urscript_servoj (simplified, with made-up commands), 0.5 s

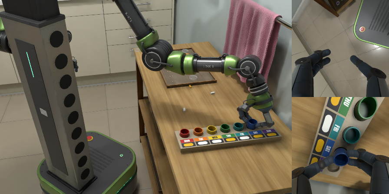R joints 80 27 73 -16 -67 -151, 165 -814 792, 4 6 -100, 28 96 7, 26, tips 0 -21 129, 12 21 130, -12 21 130. L joints 8 -43 123 0 -99 0, 188 236 688, 34 5 -94, -93 -14 -34, 49, tips 0 34 146, 12 -33 147, -12 -33 147. Torso joints 577. Base. Camera -733 -982 1482, 67 49 -55, 58 -81 -3
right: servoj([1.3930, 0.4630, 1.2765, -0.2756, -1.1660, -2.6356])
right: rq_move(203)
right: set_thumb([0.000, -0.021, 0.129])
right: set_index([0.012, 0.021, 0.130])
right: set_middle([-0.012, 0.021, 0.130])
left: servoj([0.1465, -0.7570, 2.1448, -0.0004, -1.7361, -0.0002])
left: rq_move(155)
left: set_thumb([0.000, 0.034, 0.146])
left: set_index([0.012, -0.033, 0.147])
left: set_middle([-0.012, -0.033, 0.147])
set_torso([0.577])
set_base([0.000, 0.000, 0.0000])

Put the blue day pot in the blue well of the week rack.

right: servoj([1.3946, 0.4619, 1.2433, -0.2774, -1.1327, -2.6267])
right: rq_move(201)
right: set_thumb([0.000, -0.023, 0.129])
right: set_index([0.012, 0.022, 0.130])
right: set_middle([-0.012, 0.022, 0.130])
left: servoj([0.1435, -0.7572, 2.1451, 0.0003, -1.7362, 0.0030])
set_base([0.000, 0.000, 0.0006])
